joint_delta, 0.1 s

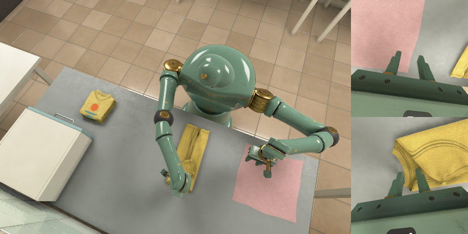R joints 125 -10 -96 33 -116 116 -89, 691 19 26, -1 1 -100, -100 -6 1, 30. L joints 144 71 -91 126 155 -123 101, 464 294 100, 8 -9 -99, 1 -100 9, 40. Torso joints 80. Base. Camera 760 42 1060, -35 -17 -92, -39 92 -2

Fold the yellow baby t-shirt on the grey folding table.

R492504501509499490511500 B500500500
